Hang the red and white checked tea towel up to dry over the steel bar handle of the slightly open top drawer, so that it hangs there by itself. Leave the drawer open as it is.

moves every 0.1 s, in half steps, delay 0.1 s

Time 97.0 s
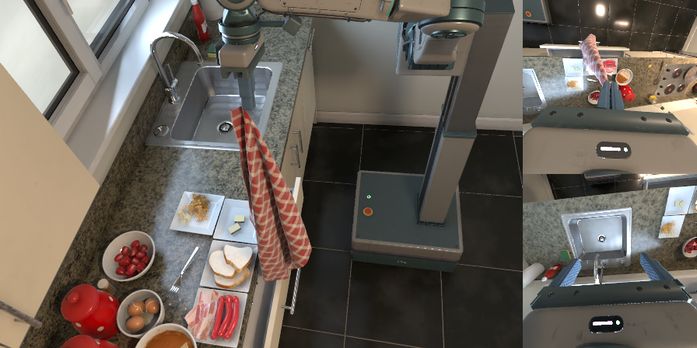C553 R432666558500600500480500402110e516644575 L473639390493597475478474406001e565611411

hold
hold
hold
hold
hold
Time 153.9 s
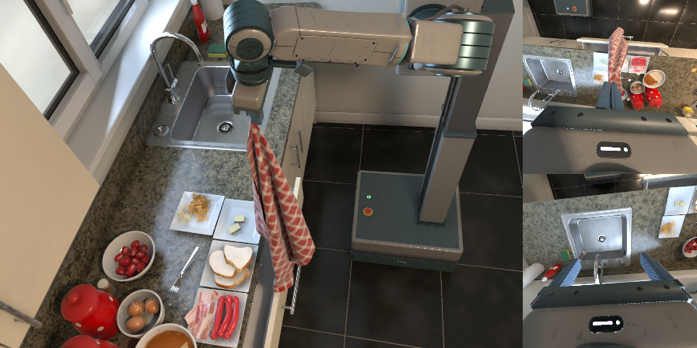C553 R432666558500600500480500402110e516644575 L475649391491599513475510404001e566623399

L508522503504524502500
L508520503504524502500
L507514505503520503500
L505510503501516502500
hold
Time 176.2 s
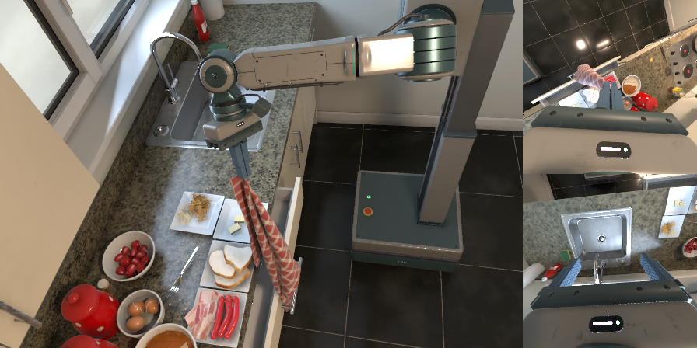C553 R432666558500600500480500402110e516644575 L464675376505589455435469431001e553626400

L503524492498500494500
L504530499498502491500
L505534503501502492500
L507536505502502490500
L508538506502502490500
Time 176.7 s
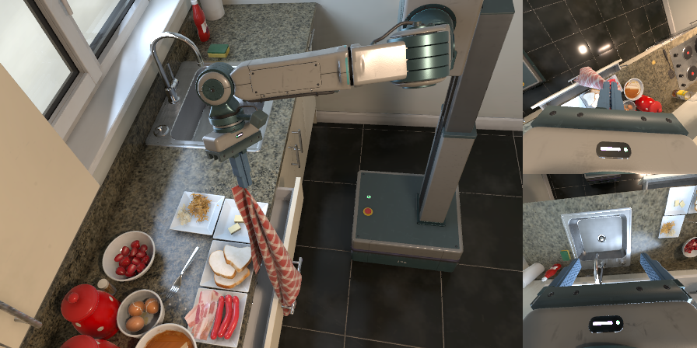C553 R432666558500600500480500402110e516644575 L464681375509589455433472432001e551628400

L508538506502502490500
L508536506501504492500
L507528505499504493500
L505518503498502494500
L504508505
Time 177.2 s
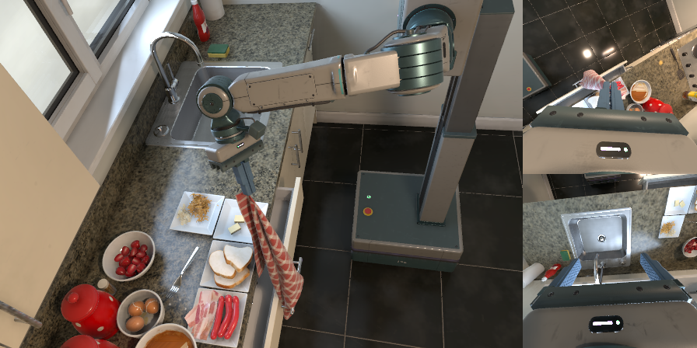C553 R432666558500600500480500402110e516644575 L465689376514588455430477433001e548631399

hold
hold
hold
hold
hold
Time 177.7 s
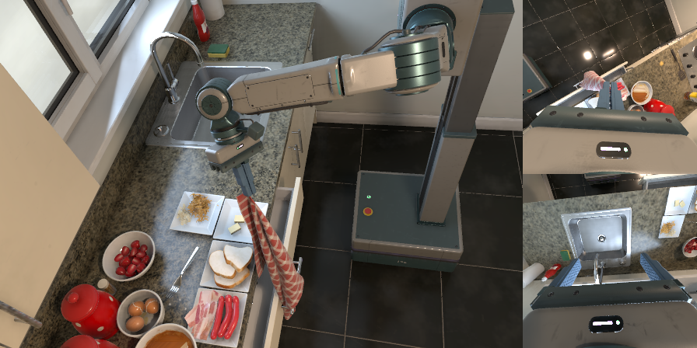C553 R432666558500600500480500402110e516644575 L465689376515588455429477433001e548631399

hold
hold
L504496502
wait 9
L507496508
L506498513
L510500523499502498500
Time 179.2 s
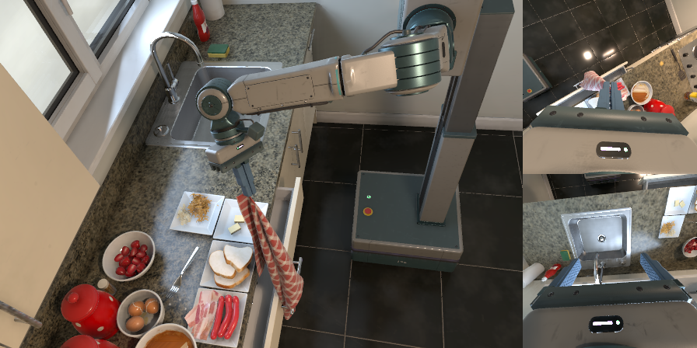C553 R432666558500600500480500402110e516644575 L465690376515588455429477433001e548631399

L512504532497504497500
L514504541498506494500
L516506542496506493500
L514512541496506493500
L513520534495506494500
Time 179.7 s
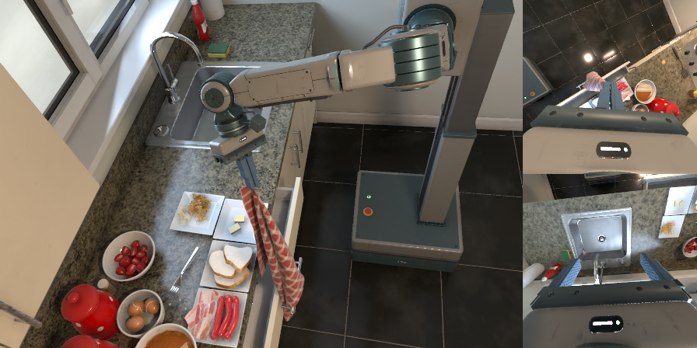C553 R432666558500600500480500402110e516644575 L467691382516587453427479435001e548629400

L513528524495504494500
L510536515
L511540509496502495500
L511542506495502494500
L514540504493502492500
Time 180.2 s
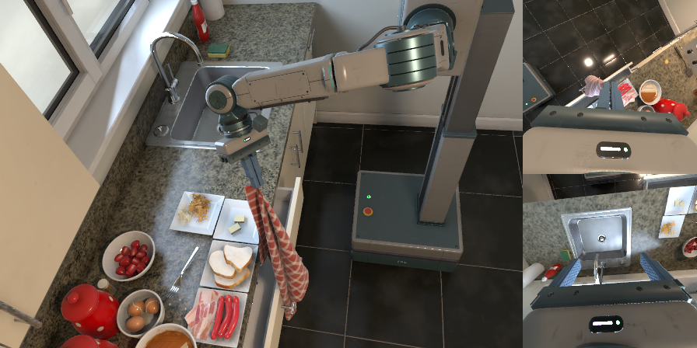C553 R432666558500600500480500402110e516644575 L468698386519584449425479438001e546629400

L521540503492500491500
L530536498492498488500
L537536494493496485500
L543534489491496484500
L543538489491496484500
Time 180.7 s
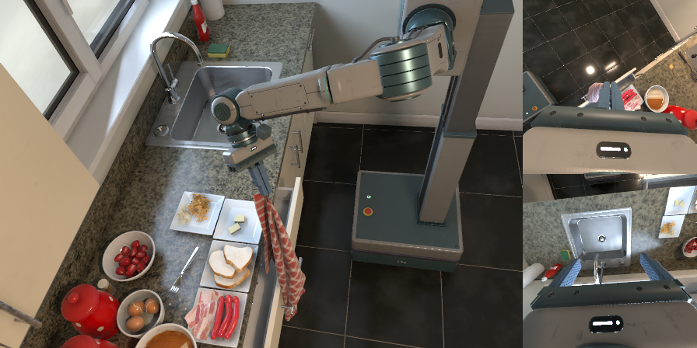C553 R432666558500600500480500402110e516644575 L473707385527579445423483438001e544635398

L537542491494498487500
L529546493495500491500
L519552497498502494500
L513556499499504498500
L510558499500506500500
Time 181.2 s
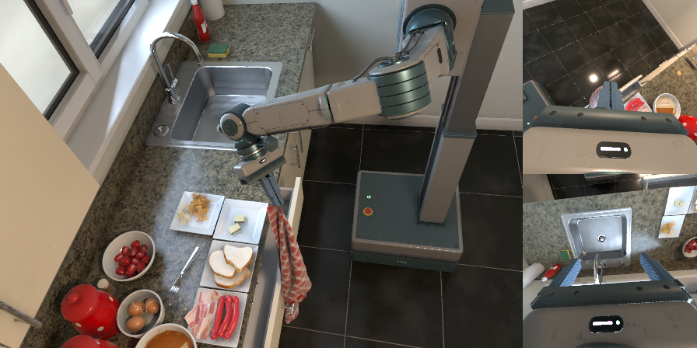C553 R432666557500600500480500402110e516644575 L478716384532576443423486438001e543640395

L507554499
L507544499498506501500
L506530500
L504514502498504501500
L504504502
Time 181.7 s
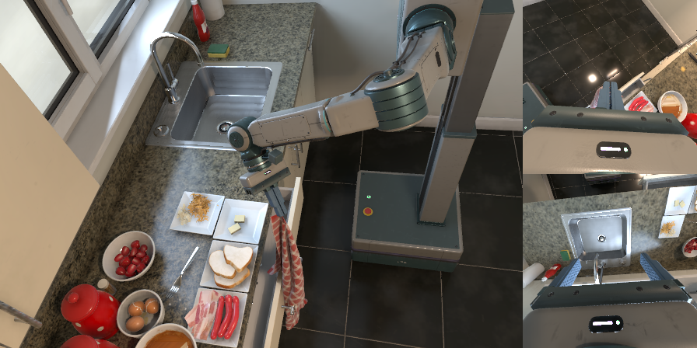C553 R432666557500600500480500402110e516644575 L479726383529575441421485441001e542645392

hold
hold
hold
hold
L504496502
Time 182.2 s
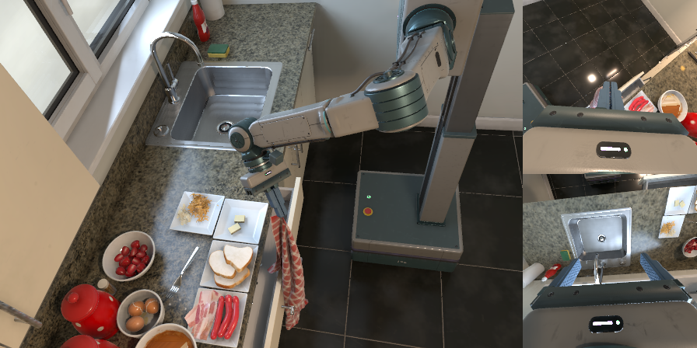C553 R432666558500600500480500402110e516644575 L479727383529575441420485442001e542646392

hold
hold
hold
hold
hold
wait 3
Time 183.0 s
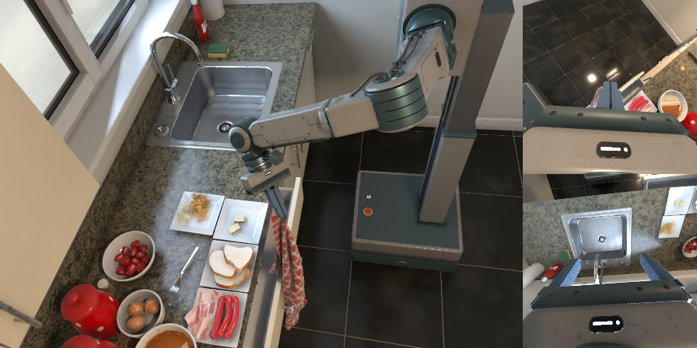C553 R432666558500600500480500402110e516644575 L479727383529575441420485442001e542646392

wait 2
L504502502498502501500
L504512502498506501500
L503530500498510501500
L500546500500514500500
L500562500500518500500
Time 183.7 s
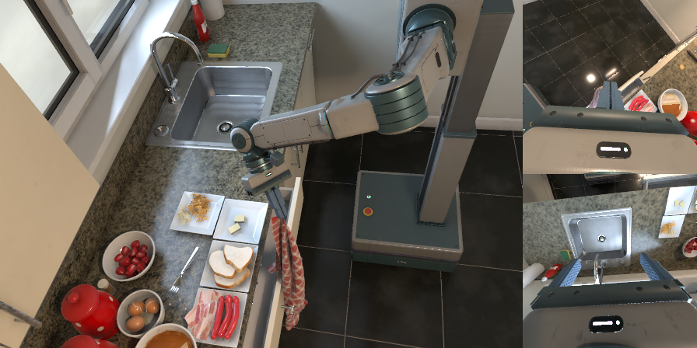C553 R432666558500600500480500402110e516644575 L479730383526575440418484444001e542648391

L499570498500520500500
L509576495500520497500
L519574489498518494500
L540570476491514487500
L558562463484508479500
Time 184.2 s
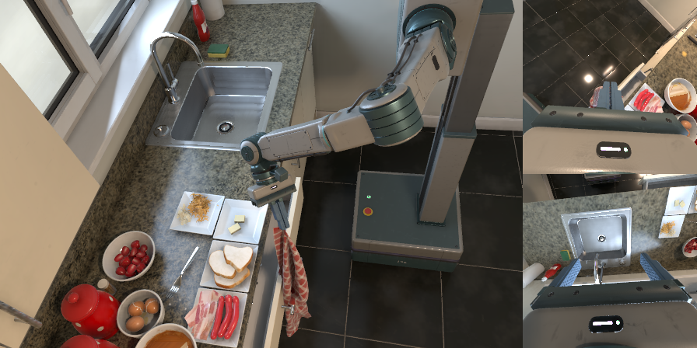C553 R432666558500600500480500402110e516644575 L479745382520574436412486455001e540656389

L577558451478502472500
L587556445477500467500
L595558444477500467500
L598562449480502467500
L604570452484502469500
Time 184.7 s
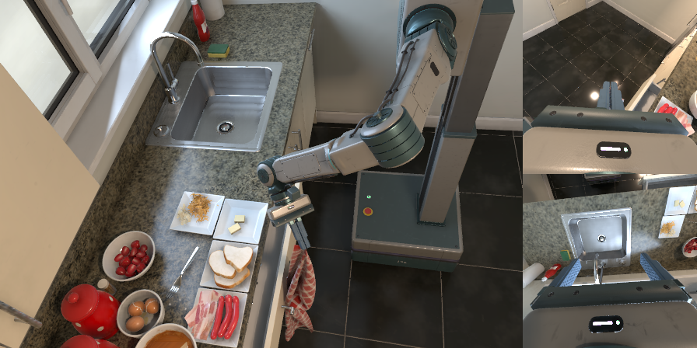C553 R432666558500600500480500402110e516644575 L492756373531561427409497458001e541665386

L608578456488504471500
L612582458492506473500
L615584461497506476500
L614584464502508477500e577588470
L613588468505508482500e575578474
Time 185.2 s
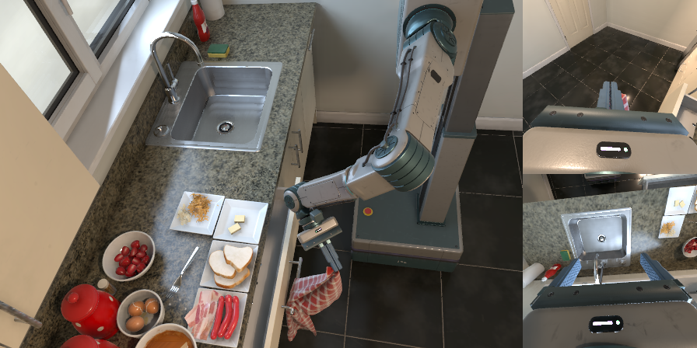C553 R432666558500600500480500402110e516644575 L513773363540548422409512461001e548680381

L610592473509508486500e574570481
L605598483515510490500e589578483
L600604493519510491500
L596610501524510495500
L595612505526510496500
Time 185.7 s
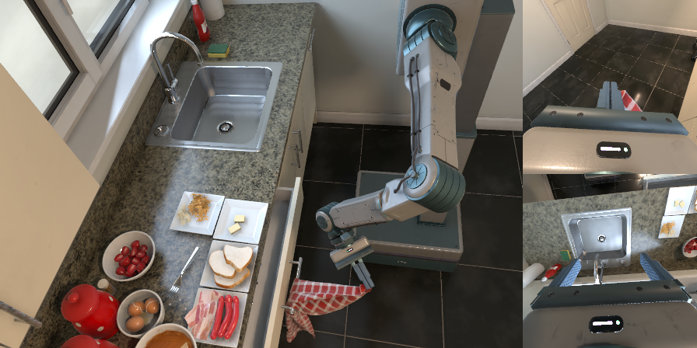C553 R432666558500600500480500402110e515644575 L533793358540549423408524468001e565696376

L593612506528510499500
L593614509530508498500
L590614509531508499500
L587616512531506502500
L583618516532506504500
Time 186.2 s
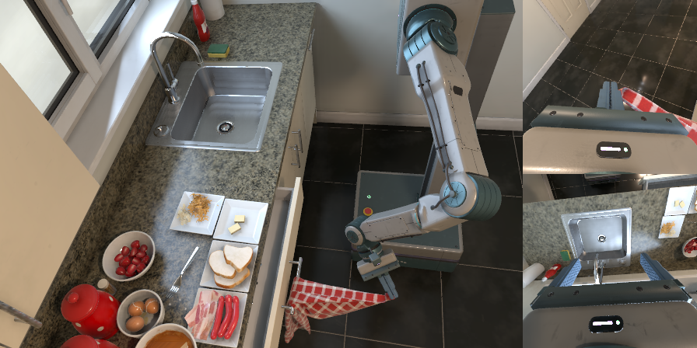C553 R433666558500600500480500402110e515645575 L553819359537564433407532480001e590715378

L578622520532506506500
L574624521533506508500
L571626523532506509500
L564624524530506511500
L546622526527508513500
